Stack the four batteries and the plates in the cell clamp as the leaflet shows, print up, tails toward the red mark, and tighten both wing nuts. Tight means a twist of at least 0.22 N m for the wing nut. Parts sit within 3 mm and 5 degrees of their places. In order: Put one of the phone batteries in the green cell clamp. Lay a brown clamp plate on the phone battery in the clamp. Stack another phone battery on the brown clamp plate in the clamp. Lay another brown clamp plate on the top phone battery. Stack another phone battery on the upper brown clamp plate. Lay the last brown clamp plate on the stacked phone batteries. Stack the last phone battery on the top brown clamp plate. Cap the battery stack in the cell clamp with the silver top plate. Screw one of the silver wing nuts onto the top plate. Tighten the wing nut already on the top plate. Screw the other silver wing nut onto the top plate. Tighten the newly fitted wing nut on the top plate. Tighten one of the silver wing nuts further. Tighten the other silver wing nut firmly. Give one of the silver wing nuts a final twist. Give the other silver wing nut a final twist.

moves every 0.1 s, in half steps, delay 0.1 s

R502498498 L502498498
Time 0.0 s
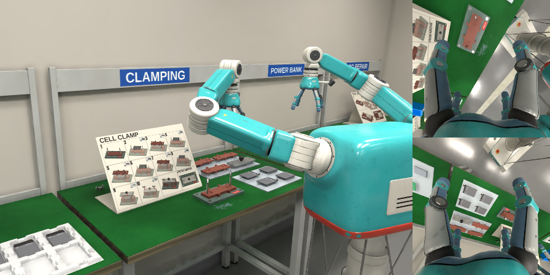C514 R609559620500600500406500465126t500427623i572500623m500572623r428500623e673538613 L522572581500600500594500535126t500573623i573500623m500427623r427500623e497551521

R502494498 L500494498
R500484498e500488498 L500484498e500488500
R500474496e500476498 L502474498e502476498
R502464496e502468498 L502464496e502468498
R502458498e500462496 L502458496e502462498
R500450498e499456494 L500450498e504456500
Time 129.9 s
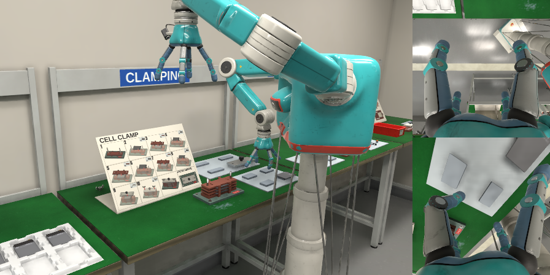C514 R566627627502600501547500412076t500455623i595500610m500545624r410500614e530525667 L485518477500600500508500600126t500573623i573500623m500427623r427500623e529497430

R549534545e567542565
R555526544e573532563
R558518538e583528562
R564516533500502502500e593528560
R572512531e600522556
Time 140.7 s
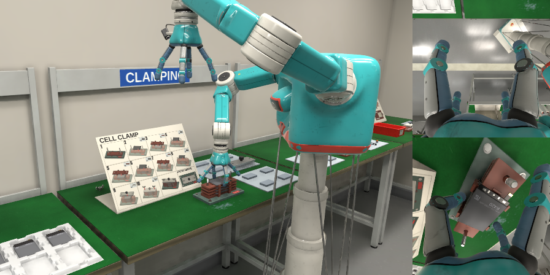C514 R515634596499600501545501411073t500457623i595500609m500543624r405500609e525540654 L485518477500600500508500600126t500573623i573500623m500427623r427500623e529497430

R500466502
R500466502
R502468500
R502474500
R502484500
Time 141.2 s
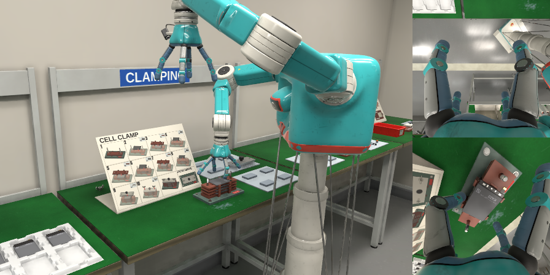C514 R515626596499600501545501411073t500457623i596500608m500543624r404500608e524533656 L485518477500600500508500600126t500573623i573500623m500427623r427500623e529497430

R502492500
hold
hold
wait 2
R506492519
R510488541
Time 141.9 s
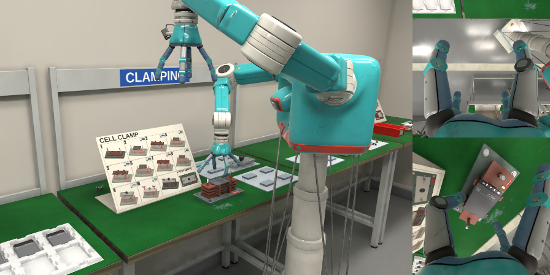C514 R515624596499600501545501411073t500457623i596500608m500543624r404500608e524532656 L485518477500600500508500600126t500573623i573500623m500427623r427500623e529497430

R517484565
R523482580
R527484586
R529490585500502500500
R529496585500508500500
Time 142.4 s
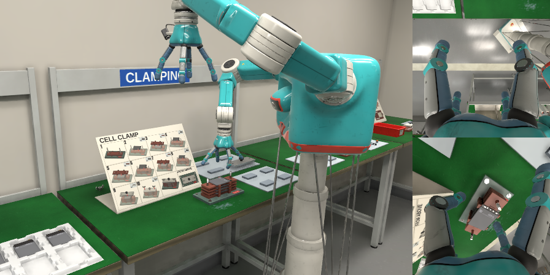C514 R520621614499600501545501411073t500457623i596500608m500543624r404500608e533526671 L485518477500600500508500600126t500573623i573500623m500427623r427500623e529497430

R531498587500514500500e558476558
R534498589500516500500
R534498589500518500500
R534502591500518498500
R534504591500518498500
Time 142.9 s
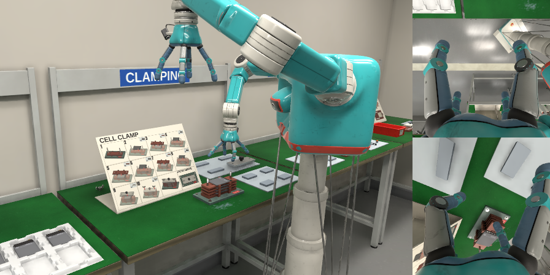C514 R528621638499600501533501406073t500457623i596500608m500543624r404500608e551520688 L485518477500600500508500600126t500573623i573500623m500427623r427500623e529497431

R534506589500518500500
R533508587500518500500
R533506585500518500500
R535506585500518500500e552478517
R535512583500518500500
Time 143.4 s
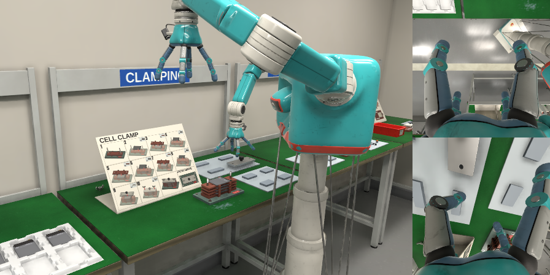C514 R537624663500600500517500401073t500457623i596500608m500543624r404500608e570515697 L485518477500600500508500600126t500573623i573500623m500427623r427500623e529497431

R533518583500518500500
R535522583500520500500
R533524579500518500500
R525522564500514500500
R517516546500512500500
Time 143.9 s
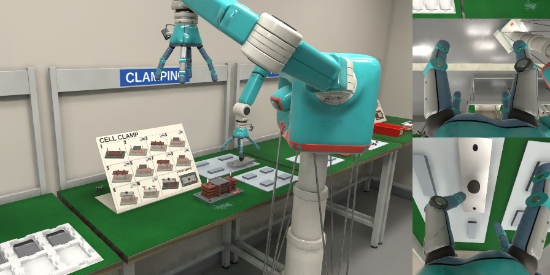C514 R547630685500600500499500400073t500457623i596500608m500543624r404500608e579513699 L485518477500600500508500600126t500573623i573500623m500427623r427500623e529497430

R509508525
hold
R502496500
hold
Rt500499500
Rt500495501i497500503m500505501r503500503
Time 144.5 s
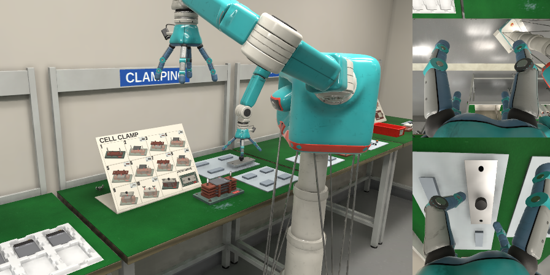C514 R549632692500600500494500400073t500457623i596500608m500543624r404500608e580514699 L485518477500600500508500600126t500573623i573500623m500427623r427500623e529497430

Rt500486502i490500508m500514502r511500508
Rt500480502i482500513m500523501r519500513
Rt500479500i480500512m500523499r520500512
Rt500486498m500516497
Rt500492498m500508498
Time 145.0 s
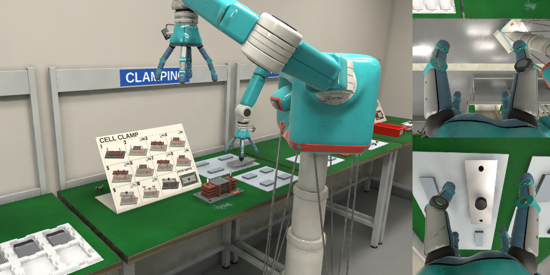C514 R549632692500600500494500400122t500433625i578500621m500568625r422500621e580514699 L485518477500600500508500600126t500573623i573500623m500427623r427500623e529497430

hold
hold
R500506500t500504500i495500500m500496500r505500500
R500516498t500512500i487500500m500488500r513500500
R500524498t500511500m500489500
